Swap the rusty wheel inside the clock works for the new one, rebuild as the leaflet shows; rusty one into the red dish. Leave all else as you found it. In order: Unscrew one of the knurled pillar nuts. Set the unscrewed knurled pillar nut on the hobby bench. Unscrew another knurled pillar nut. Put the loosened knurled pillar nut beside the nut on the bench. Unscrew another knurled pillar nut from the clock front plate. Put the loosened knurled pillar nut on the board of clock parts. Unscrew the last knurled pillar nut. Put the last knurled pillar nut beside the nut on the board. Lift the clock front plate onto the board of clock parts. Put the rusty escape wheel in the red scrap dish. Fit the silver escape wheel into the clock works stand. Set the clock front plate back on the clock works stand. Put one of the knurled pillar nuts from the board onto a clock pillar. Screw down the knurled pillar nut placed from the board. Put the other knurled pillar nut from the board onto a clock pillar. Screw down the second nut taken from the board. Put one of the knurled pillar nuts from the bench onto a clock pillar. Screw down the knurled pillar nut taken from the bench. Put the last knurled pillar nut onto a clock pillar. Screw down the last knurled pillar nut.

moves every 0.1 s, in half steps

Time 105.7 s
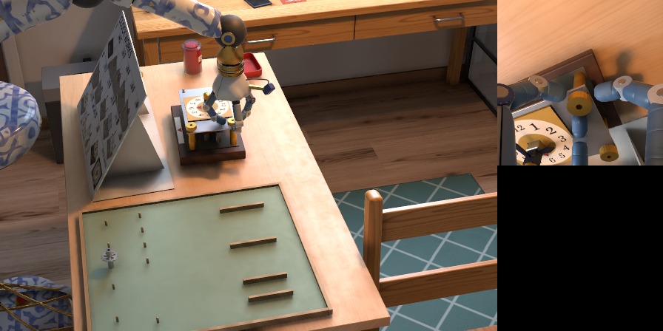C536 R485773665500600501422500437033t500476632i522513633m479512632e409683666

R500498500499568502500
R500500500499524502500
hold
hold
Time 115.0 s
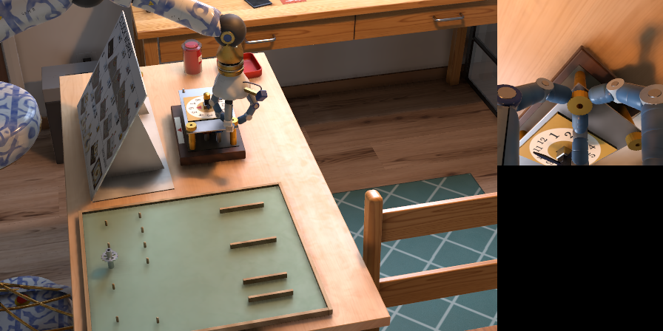C536 R485772665500600500408500462021t500482633i516509633m484509633e409683667

R500500500500406500500t500502497i496497497m506497496
R499500502500386500500t500506495i493495494m510495494
R499498502500380500500t500509494i490493492m512494492
R500498500500380500500m510494493
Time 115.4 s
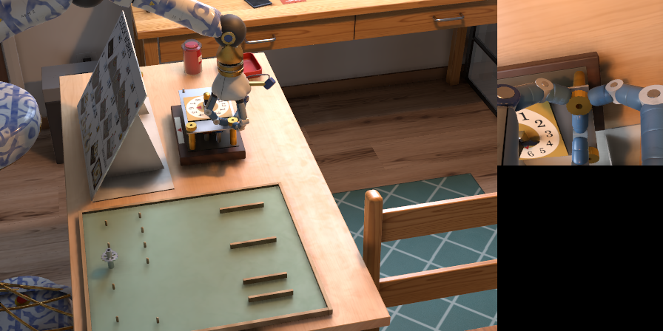C536 R485773664500600500462500408019t500482632i515509632m486509631e409681664

R500498500500380500500m509494494
R500496500500380500500t500507496i491493494
R500496500500382500500
R497496500500380500500
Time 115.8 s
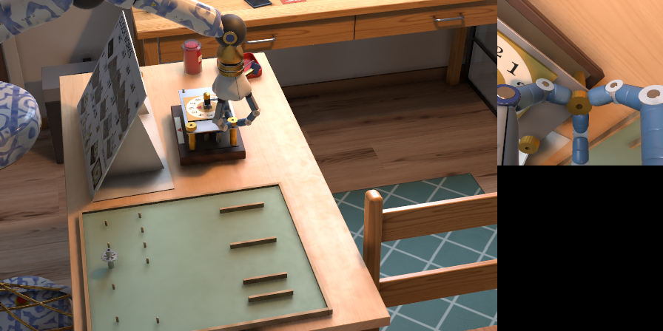C536 R485773664500600499549499413018t500482632i514509631m486509631e410680659

R497496500502380501500
R497498500502382501500
R497498500500380500500
R497498500500380500500
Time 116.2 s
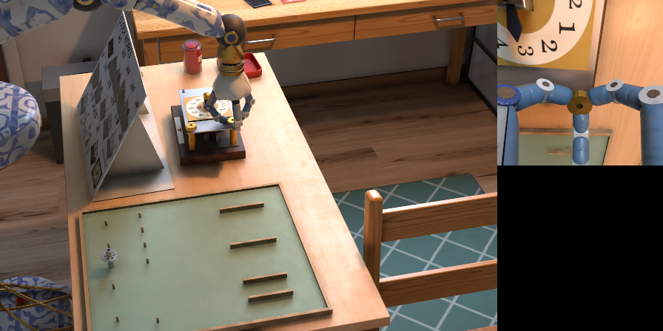C536 R486773664500600500599500483018t500482632i515509632m486509632e411680655

R497498500500380500500i491492493m508492494
R496498499500382500500
R497498497500380500500
R497498497499380502500
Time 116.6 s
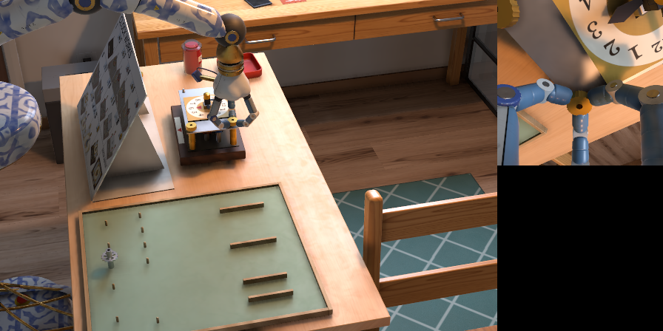C536 R486773665501600500574500567018t500482632i514509632m486508632e411679650

R497498497499382502500
R498498496502380501500
R498498496502382501500
R498498496500380500500
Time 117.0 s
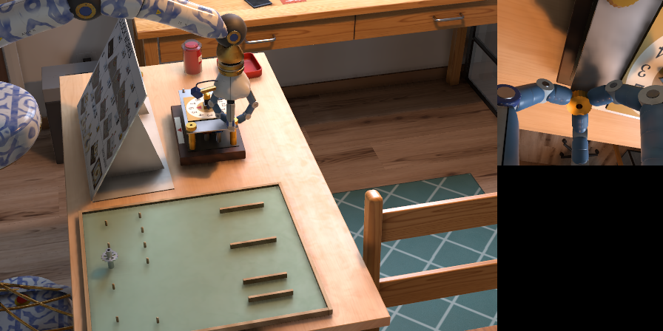C536 R486773665500600500494500600018t500482632i514509632m486508632e412681646

R498498496500380500500
R498498496500382500500i492491493
R500498497500382500500
R500498497500380500500
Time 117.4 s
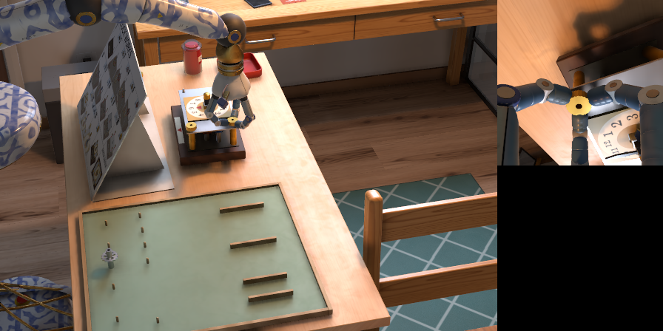C536 R485772665500600500418500557018t500482632i514509632m486508632e413682642

R500498497500390500500
R500498497500430500500
R501498498501474498500
hold
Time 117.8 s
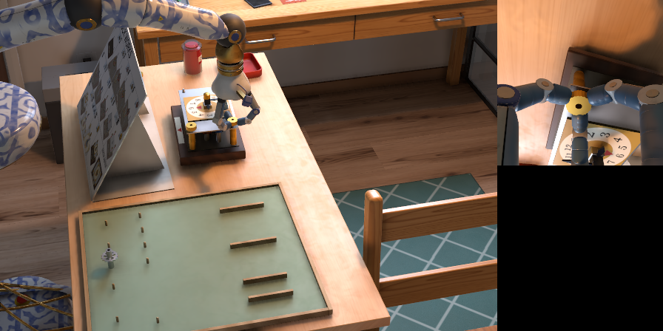C536 R485772665500600500400500507018t500482632i514508632m486508632e413683639

R501498498500502500500
hold
hold
R501500498500502500500t500506497i494493495m506495496
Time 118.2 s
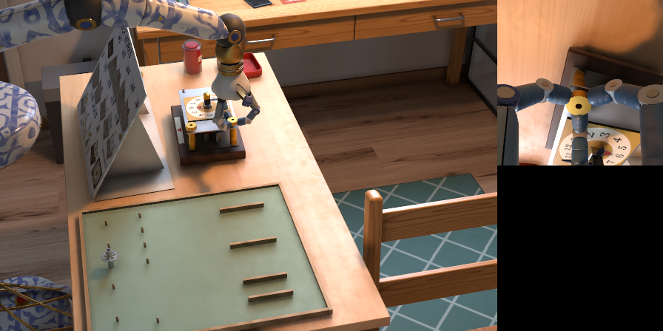C536 R485772665500600500400500507018t500482632i514508632m486508632e413683639

R501500498500512500500t500502499i498498499m502498499
R501498498500554500500t500499500i501500500m499500500
R501500498500598500500t500499500i501501500m499500500
R498500499500616500500t500498500i501501500m498500500
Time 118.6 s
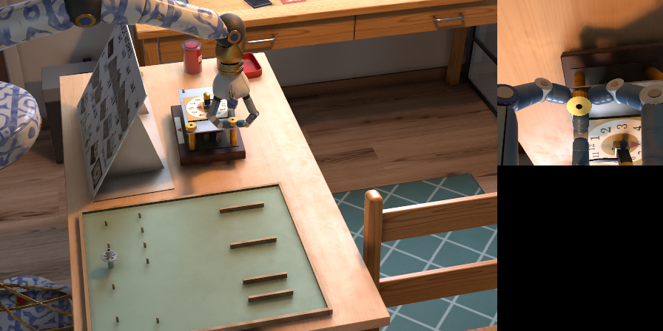C536 R485772665500600500415500552022t500480632i516509632m484510633e413682641

R500500500500620500500t500497500i502501500
R500500500500622500500t500495500i504503500m495502500
R500500500502622501500i505502500m495502499
R498498499502620501500t500498500i504502500
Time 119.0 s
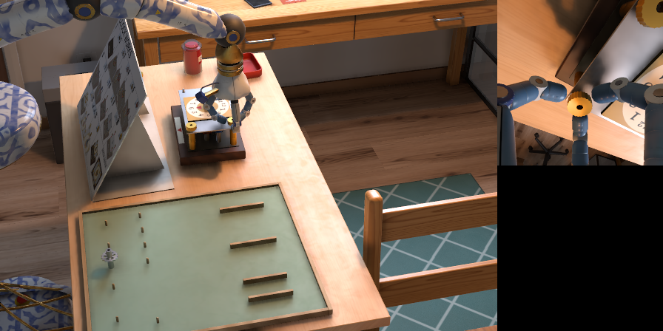C536 R486772665501600500478500598030t500476632i519511632m481511633e412680645

R498500499499618502500m498501500
R500500500499618502500
R500500500500618500500
R500498500500618500500
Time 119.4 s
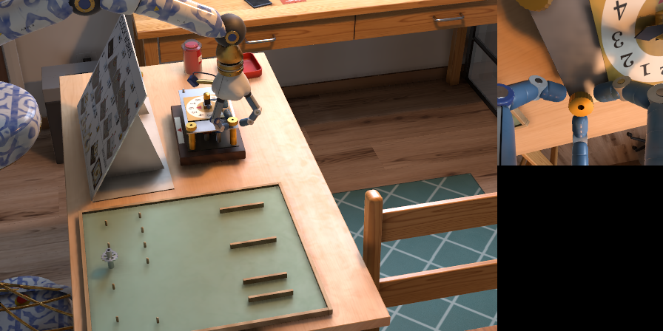C536 R485772664500600500571500571033t500475632i521512632m479512632e411679650

R499498502500620500500
R499500502500618500500
R498500499500618500500
R498500499500618500500
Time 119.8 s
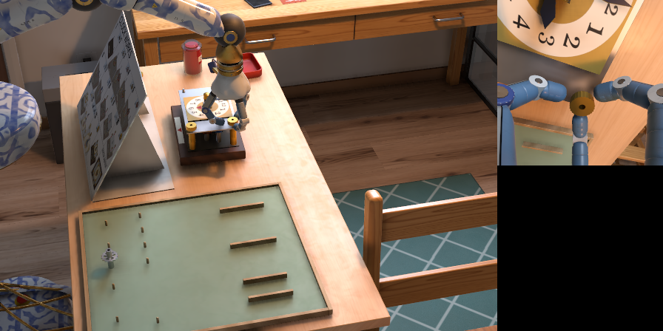C536 R485772664500600500599500489033t500475632i521512632m479512632e410679654

R500500500500620500500
R500500500500620500500
R501498498500620500500
R500498500500618500500
